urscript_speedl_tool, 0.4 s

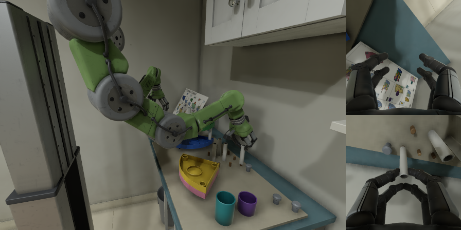R 331 359 702, 43 87 26, -51 0 86, 10, tips 19 -12 146, 18 14 146, -18 5 143, -18 -5 143. L -91 310 1130, 11 98 17, -84 0 55, 66, tips 18 41 147, 18 -41 147, -18 -41 147, -18 41 147. Base. Camera 478, 0 29 96, 100 0 0

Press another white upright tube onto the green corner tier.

speedl(in_tool([-0.069, 0.102, -0.109, 0.00, 0.00, -0.05]), a=5) # right
rq_move(255) # right
set_thumb([0.000, -0.003, 0.001]) # right
set_index([0.000, 0.005, 0.005]) # right
set_middle([0.000, 0.004, 0.005]) # right
set_ring([0.000, -0.004, 0.005]) # right
speedl(in_tool([0.000, 0.000, 0.000, 0.00, 0.00, 0.00]), a=5) # left
rq_move(121) # left
set_thumb([0.000, 0.000, 0.000]) # left
set_index([0.000, 0.000, 0.000]) # left
set_middle([0.000, 0.000, 0.000]) # left
set_ring([0.000, 0.000, 0.000]) # left
set_base([0.000, 0.000, 0.000])
